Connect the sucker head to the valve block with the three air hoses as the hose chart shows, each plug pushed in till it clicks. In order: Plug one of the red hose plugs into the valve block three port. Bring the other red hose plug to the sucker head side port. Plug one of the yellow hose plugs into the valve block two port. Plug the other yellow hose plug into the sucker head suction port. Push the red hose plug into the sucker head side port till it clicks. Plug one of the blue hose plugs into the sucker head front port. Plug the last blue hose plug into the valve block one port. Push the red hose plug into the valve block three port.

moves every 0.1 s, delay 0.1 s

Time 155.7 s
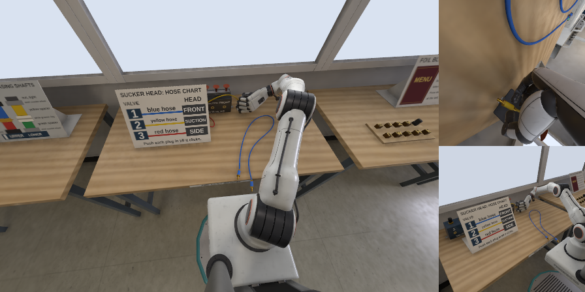C556 R532658445425533557454536419009t524545655i525589657m509562605r486557594l469555585e562581343

Rt500501500i501494499
Rt500503500i500494499
Rt500504500i500495500
Rt500504500i500495500
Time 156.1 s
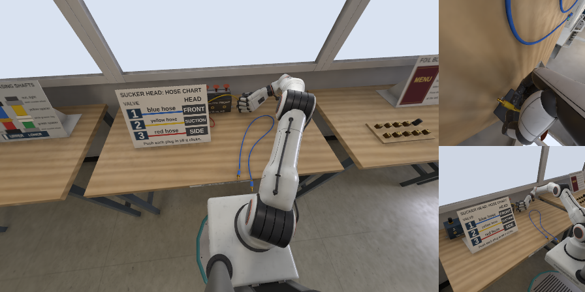C556 R532658445425534557454536419003t524547655i526581657m509562605r486557594l469555585e562581343

Rt500504500i500498500
R501496496t501505497i501494496m500500499r500500498l501500499
R502493492t502511494i503489493m500499495r500500496l501501496
R502491488t502516491i503484490r500500496
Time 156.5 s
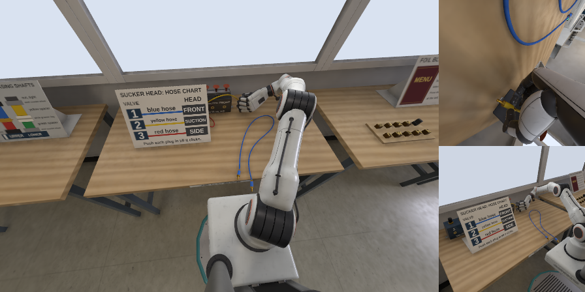C556 R532657444425533557454536419000t524549654i526579656m509562604r486557593l470555584e562581343

R502491487t502515493i503485492m500500495r500500496l501501496
R502494491t502516493i503484492m500500495r500500496l501501497
R501497496r500500496l501501497
Rm500500496r500501496l500501497
